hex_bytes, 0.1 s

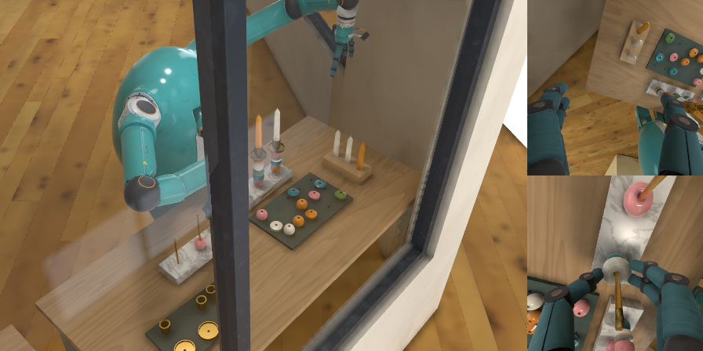R -123 1346 1292, -1 100 0, -92 0 38, 33, tips 0 -24 146, 12 27 146, -12 25 146. L 277 1038 1753, 0 100 0, -44 0 -90, 126, tips 0 75 145, 12 -74 147, -12 -74 147. Base. Camera 1432, 1 67 75, 100 -1 0

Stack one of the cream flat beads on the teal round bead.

7FF800805800800800DA88007BB812800840810800845810800800800800800800000800800800800800800800800800800800800
